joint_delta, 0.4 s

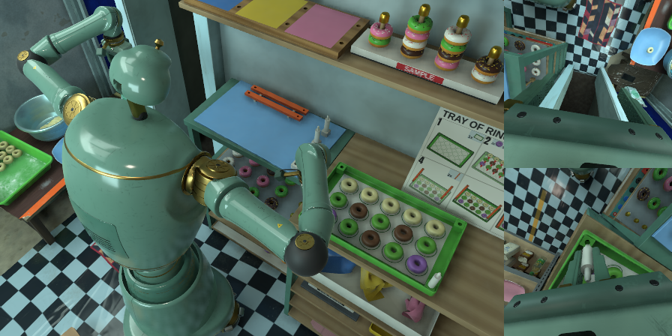R joints 79 111 -65 140 128 -102 109, 295 -420 89, 0 0 -100, 73 68 0, 17. L joints 141 84 -109 117 149 -131 80, 406 420 169, 0 0 -100, 1 100 0, 110. Torso joints 217. Base. Camera -356 -700 1105, 51 38 -77, 56 -83 -3

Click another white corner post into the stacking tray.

R499504486503483513493492 L500500500500500500501500 B500500500
